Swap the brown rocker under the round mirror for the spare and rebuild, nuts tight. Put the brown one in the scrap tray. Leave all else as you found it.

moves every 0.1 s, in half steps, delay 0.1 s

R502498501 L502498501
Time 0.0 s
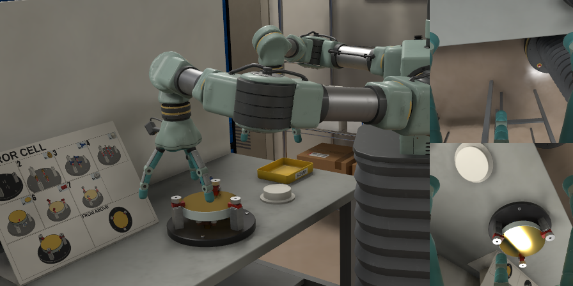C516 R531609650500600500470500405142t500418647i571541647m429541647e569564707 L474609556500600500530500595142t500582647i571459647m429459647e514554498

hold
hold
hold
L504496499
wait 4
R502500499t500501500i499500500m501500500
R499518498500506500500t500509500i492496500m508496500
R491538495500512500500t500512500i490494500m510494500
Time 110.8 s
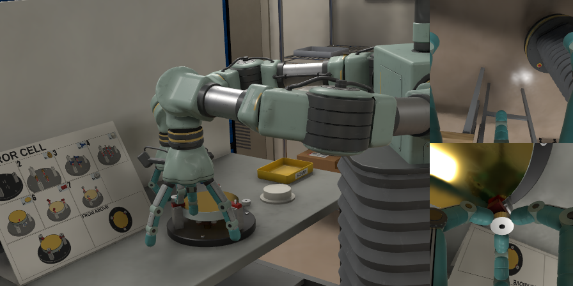C516 R465639616500600500430500428022t500481633i517510633m483510633e518572664 L480609504500600500499500600142t500582647i571459647m429459647e537554462

R504498501t500504497i495497496m505497496
Rt500505497i493496495m506497495
R504498501500474500500i494497496
R504496501500430500500i494497497
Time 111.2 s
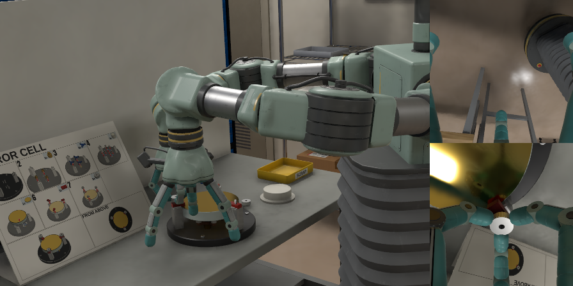C516 R465640616500600500432500427021t500481632i517509632m484509632e518572664 L480609504500600500499500600142t500582647i571459647m429459647e537554462

R504496501500388500500m505497497
R502496501500364500500
R502496501499354502500m507497496
R502496501499352502500t500504498i495496497m508497496
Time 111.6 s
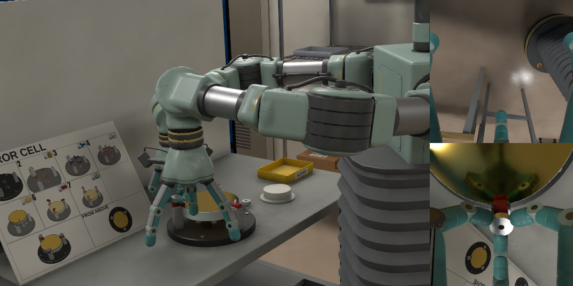C516 R465640616500600500492500400021t500482632i516510632m484508632e517569663 L480609504500600500499500600142t500582647i571459647m429459647e537554462

R502496501499350502500t500505497i494495496
R502496501500350500500i493495496m509497495
R502496501500350500500
R504496501500350500500
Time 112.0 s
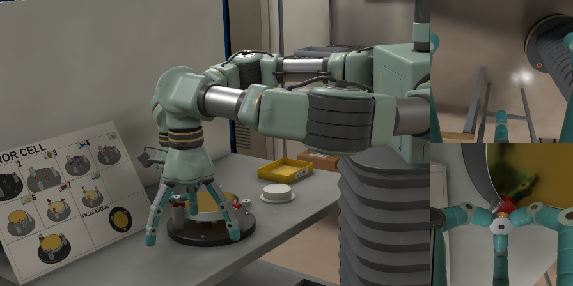C516 R465640616500600500569500428020t500482632i516510632m484508632e517566663 L480609504500600500499500600142t500582647i571459647m429459647e537554462

R504496501500350500500
R504496501499350502500
R503496503499350502500
R501496502499350502500
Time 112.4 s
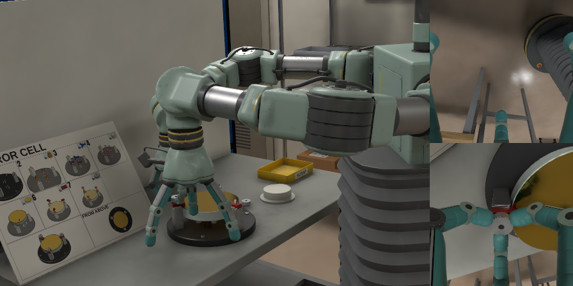C516 R465640616500600500600500503020t500482632i516510632m484508632e517564662 L480609504500600500499500600142t500582647i571459647m429459647e537554462

R501496502500350500500
R501496502500350500500
R502496501500350500500
R502496501499352502500
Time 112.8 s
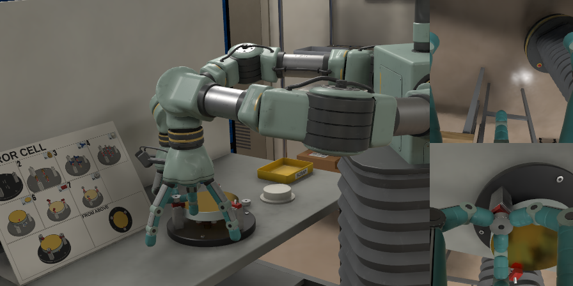C516 R465640616500600500565500576020t500482632i515510632m484508632e517562661 L480609504500600500499500600142t500582647i571459647m429459647e537554462

R502496501499352502500
R502496501499350502500
R502496501500350500500
R502498501500350500500
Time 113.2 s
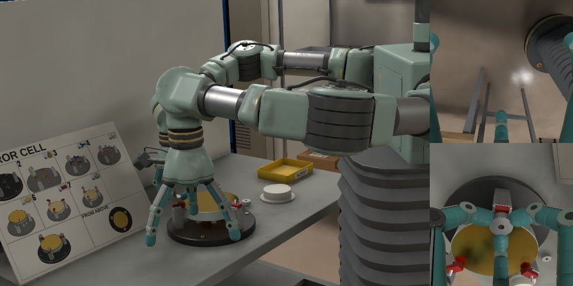C516 R465640616500600500487500599020t500482632i515510632m484508632e517560661 L480609504500600500499500600142t500582647i571459647m429459647e537554462

R502498501500350500500
R502496501500350500500
R502496501500350500500
R502496501500350500500
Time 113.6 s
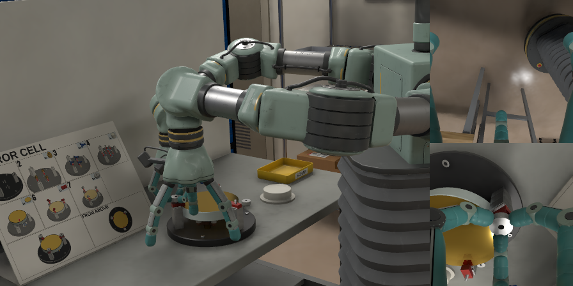C516 R465640616500600500412500548020t500482632i515509632m484508632e517559660 L480609504500600500499500600142t500582647i571459647m429459647e537554462

R502496501499368502500t500503499i497497498m505499498
R504496501499400502500t500501500i499500500m501500500
R504496501500438500500t500499500i501501500m499501500
Rt500497500i502502500m498502500
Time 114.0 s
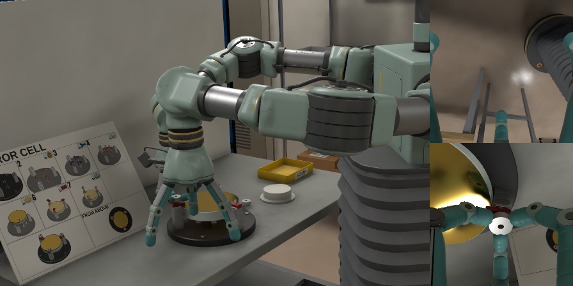C516 R465639616500600499400499497022t500481632i516510632m483509633e517558660 L480609504500600500499500600142t500582647i571459647m429459647e537554462

R502498501500488500500t500496499i503502499m497502499
R504498501500496500500t500495500i504502500m496503500
R504498501t500497500i504501500
Ri503501501
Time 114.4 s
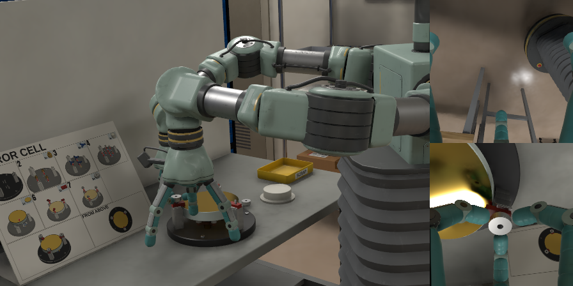C516 R465639616500600500400500492031t500476632i520512632m479511632e517558660 L480609504500600500499500600142t500582647i571459647m429459647e537554462

R504498501500508500500
R504498501500546500500
R504498501500588500500
R504498501500622500500
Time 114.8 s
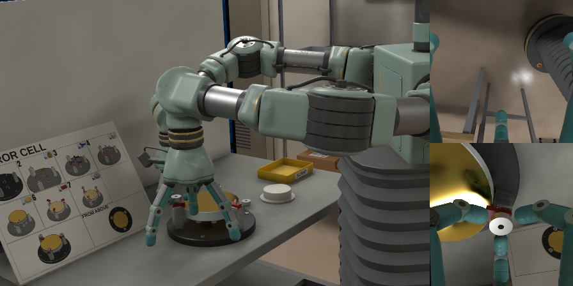C516 R465639616500600500401500511033t500475632i521513633m478512632e517558660 L480609504500600500499500600142t500582647i571459647m429459647e537554462

R504498501500638500500
R504498501500642500500
R501496502500644500500
R501496502500644500500
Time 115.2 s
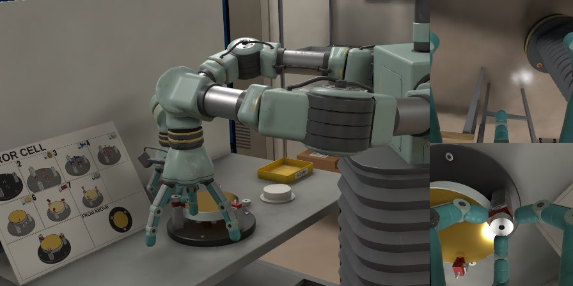C516 R465639616500600500437500578033t500475632i521513633m478512632e517559660 L480609504500600500499500600142t500582647i571459647m429459647e537554462

R503496503500644500500
R504498501500644500500
R504498501500644500500
R504498501500644500500
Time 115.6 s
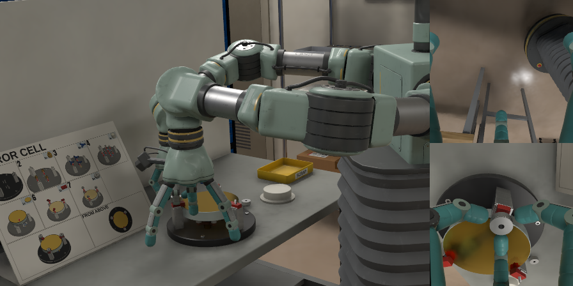C516 R465639616500600500513500599033t500475632i521513633m478512632e517560661 L480609504500600500499500600142t500582647i571459647m429459647e537554462

R504496501500644500500
R504496501499644502500
R503496503500644500500
R504498501500644500500
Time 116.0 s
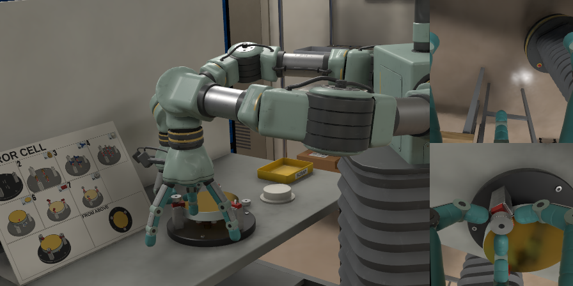C516 R465639616500600500580500559033t500475632i521513633m478512632e517562662 L480609504500600500499500600142t500582647i571459647m429459647e537554462

R504498501500644500500
R502500501500644500500
R502498501500644500500
R502498501500644500500
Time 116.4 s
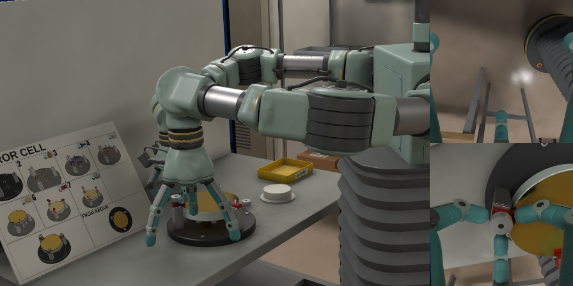C516 R465639616500600500599500483033t500475632i521513633m478512632e517564663 L480609504500600500499500600142t500582647i571459647m429459647e537554462

R502496501500644500500
R504498501500644500500
R504498501500644500500
R504498501500644500500
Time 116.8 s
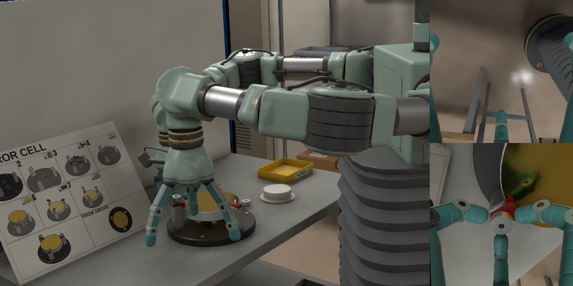C516 R465639616500600500556500417033t500475632i521513633m478512632e517567663 L480609504500600500499500600142t500582647i571459647m429459647e537554462

R502496501500638500500t500505500i497498500m504499500
R504498501500612500500t500506500i496497500m504498500
R503498503500580500500i496497500m504498500
R503498503500546500500t500503500i496497500m504498500
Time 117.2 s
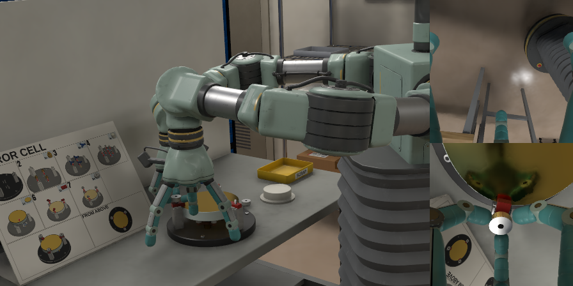C516 R465639616500600500492500400025t500480632i518510633m482510632e518569663 L480609504500600500499500600142t500582647i571459647m429459647e537554462

Rt500498500i496497500m504498500
Rt500498500i499500500m500499500
Rt500501498i496498497m503498497
Rt500505497i493497494m507496495
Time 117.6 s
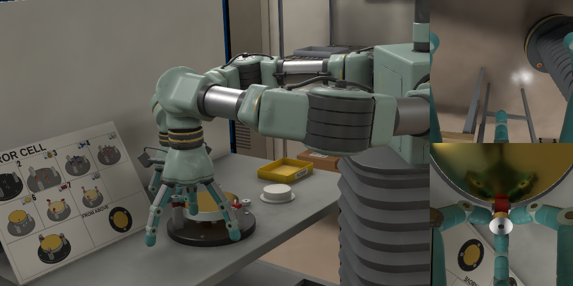C516 R465639616500600500483500401023t500479632i517509633m483510633e518569663 L480609504500600500499500600142t500582647i571459647m429459647e537554462

Rt500507497i491495494m509495494
Rt500505498
R502496501500492500500i492496495
R502496501500454500500
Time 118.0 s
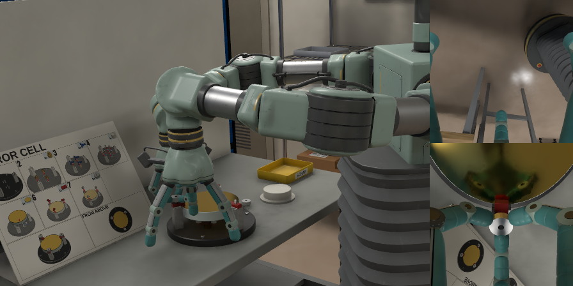C516 R465639616500600500484500401020t500481631i516508632m484510632e518569663 L480609504500600500499500600142t500582647i571459647m429459647e537554462

R502496501500410500500
R502494501498374501500
R502494501498358501500
R502494501499354502500
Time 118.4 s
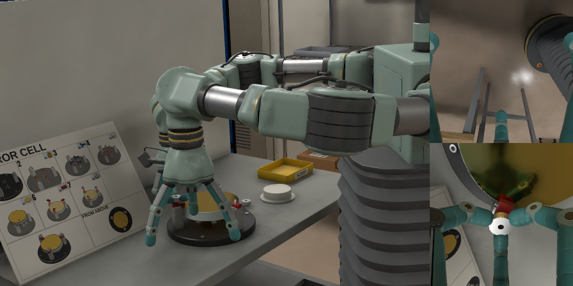C516 R465639616500600500540500408020t500481631i515509632m484509632e517567663 L480609504500600500499500600142t500582647i571459647m429459647e537554462

R502494501500352500500
R502494501500352500500
R502494501500352500500
R502494501499352502500
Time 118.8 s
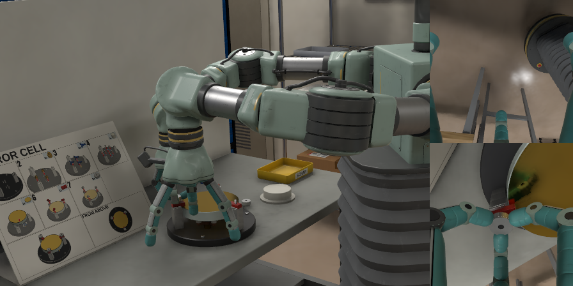C516 R465639616500600500595500467020t500481631i515509632m484509632e517565662 L480609504500600500499500600142t500582647i571459647m429459647e537554462

R503494503499352502500
R501496502499352502500
R504496501500352500500
R504496501500352500500t500505497i494495496m509498495
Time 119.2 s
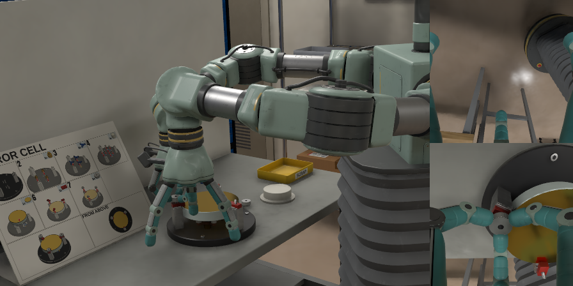C516 R465639616500600500588500548020t500481631i515509632m484508632e517562662 L480609504500600500499500600142t500582647i571459647m429459647e537554462

R504496501500352500500
R504496501500352500500
R504496501499352502500
R504494501499352502500
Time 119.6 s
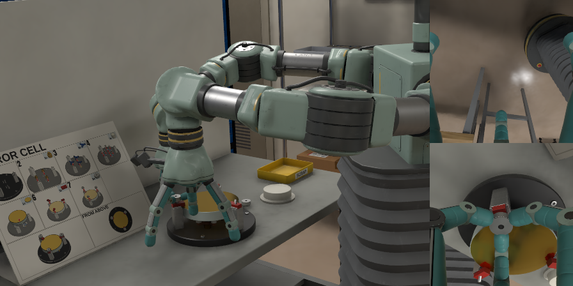C516 R465639616500600500514500599020t500482631i516509632m484509632e517560661 L480609504500600500499500600142t500582647i571459647m429459647e537554462

R504494501500354500500
R504494501500354500500
R504496501500352500500
R504496501499352502500
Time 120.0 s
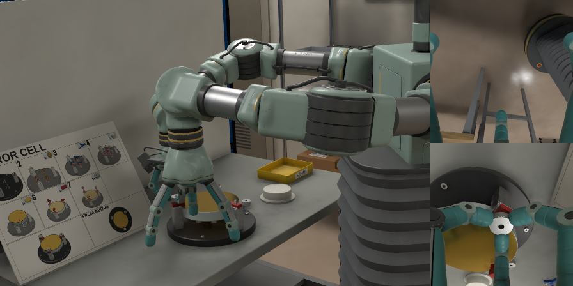C516 R465639616500600500446500584020t500482631i516509632m485510632e517559661 L480609504500600500499500600142t500582647i571459647m429459647e537554462

R504496501499352502500
R501498502500352500500
R502498501500360500500
R502494501500398500500
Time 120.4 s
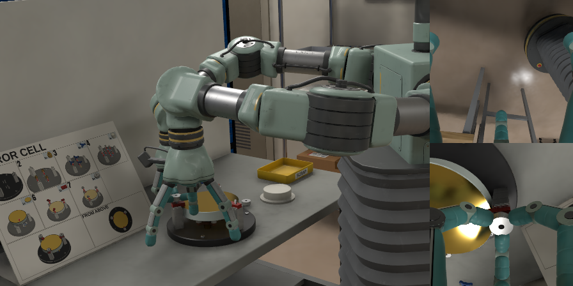C516 R465639616500600499401500517020t500482631i516508632m485510631e517558660 L480609504500600500499500600142t500582647i571459647m429459647e537554462

R503490503
R503486503500478500500
R503484503
hold
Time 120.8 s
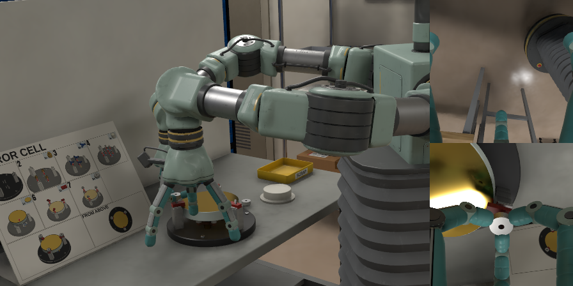C516 R465638616500600499400500492020t500482631i516508632m485510631e517557660 L480609504500600500499500600142t500582647i571459647m429459647e537554462

hold
hold
R504496501i492496495m507496496
hold
hold
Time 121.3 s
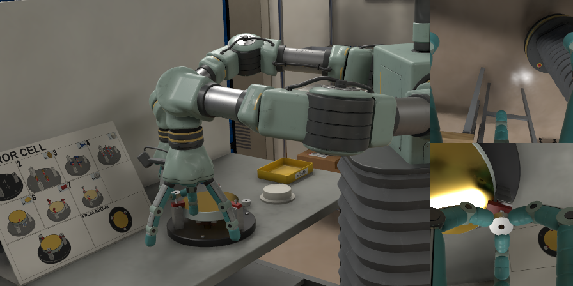C516 R465637616500600499400500492020t500482631i516508632m485510631e517556660 L480609504500600500499500600142t500582647i571459647m429459647e537554462

R503478503500512500500
R502456509500526500500
R499428531500544500500
R498410558500556500500
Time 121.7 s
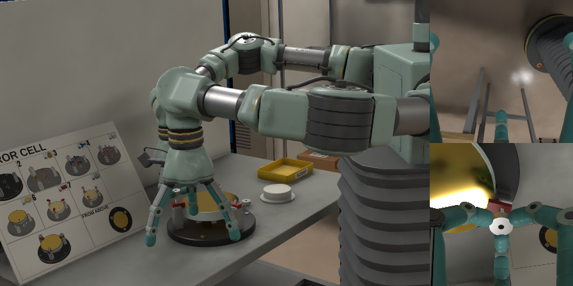C516 R465633617500600500400500500020t500482631i516509632m484509632e518553661 L480609504500600500499500600142t500582647i571459647m429459647e537554462

R497396587500568500500
R496388605500576500500
R495384615500584500500
R496382620500590500500
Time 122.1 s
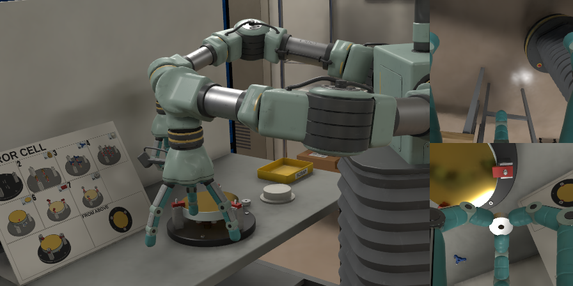C516 R464617630500600499407500537020t500482631i516509632m484509632e524544670 L480609504500600500499500600142t500582647i571459647m429459647e537554462

R495394624500594500500
R494416627500598500500
R497474618501600498500
R500534600501602498500
